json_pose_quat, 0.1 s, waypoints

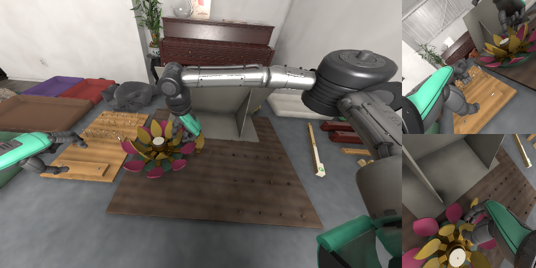R 505 -72 86, 12 43 -90, -6 -90 -44, 21, tips 15 29 125, 23 65 125, 6 65 125, -10 40 63, -22 40 57. L 491 239 96, 33 -26 -91, -71 57 -42, 58, tips 15 -10 124, 24 -84 125, 6 -83 126, -10 -41 66, -21 -39 60. Base. Camera 171 -26 432, 67 -25 -70, -29 -95 6
{"right": {"position": [0.505, -0.072, 0.086], "rotation": [0.222, -0.973, 0.041, -0.055], "gripper": 0.021, "thumb": [0.015, 0.029, 0.125], "index": [0.023, 0.065, 0.125], "middle": [0.006, 0.065, 0.125], "ring": [-0.010, 0.040, 0.063], "little": [-0.022, 0.040, 0.057]}, "left": {"position": [0.491, 0.239, 0.096], "rotation": [0.095, -0.423, 0.880, -0.194], "gripper": 0.058, "thumb": [0.015, -0.010, 0.124], "index": [0.024, -0.084, 0.125], "middle": [0.006, -0.083, 0.126], "ring": [-0.010, -0.041, 0.066], "little": [-0.021, -0.039, 0.060]}, "base": [0.000, 0.000, 0.000]}

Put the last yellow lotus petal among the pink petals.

{"right": {"position": [0.504, -0.074, 0.090], "rotation": [0.211, -0.975, 0.030, -0.063], "gripper": 0.022, "ring": [-0.010, 0.040, 0.066], "little": [-0.022, 0.040, 0.058]}, "left": {"rotation": [0.094, -0.421, 0.881, -0.195], "gripper": 0.059, "thumb": [0.017, -0.010, 0.124], "index": [0.024, -0.085, 0.125], "middle": [0.006, -0.084, 0.126], "little": [-0.022, -0.040, 0.059]}}
